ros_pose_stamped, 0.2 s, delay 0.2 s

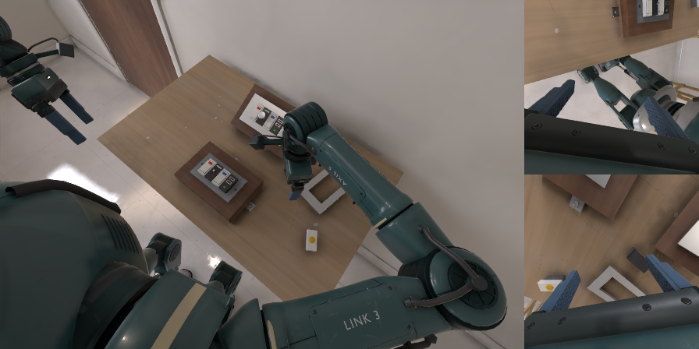R 418 -235 94, 0 0 -100, 87 49 0, 104. L 290 230 189, -14 -48 -87, -57 -68 47, 110. Base. Camera 139 -267 647, 41 16 -90, 40 -92 2
right_pose: {position: {x: 0.4178, y: -0.2346, z: 0.0937}, orientation: {x: -0.507, y: -0.862, z: -0.002, w: 0.001}}
right_gripper: {position: 0.1038}
left_pose: {position: {x: 0.2898, y: 0.2296, z: 0.1889}, orientation: {x: 0.915, y: -0.310, z: 0.008, w: 0.258}}
left_gripper: {position: 0.1100}
base: {forward: 0.0000, left: 0.0000, turn_left: 0.000}

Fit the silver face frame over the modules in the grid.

right_pose: {position: {x: 0.4451, y: -0.2887, z: 0.0891}, orientation: {x: -0.368, y: -0.930, z: 0.002, w: -0.001}}
left_pose: {position: {x: 0.2899, y: 0.2293, z: 0.1889}, orientation: {x: 0.915, y: -0.310, z: 0.008, w: 0.257}}
base: {forward: -0.0001, left: 0.0000, turn_left: 0.000}
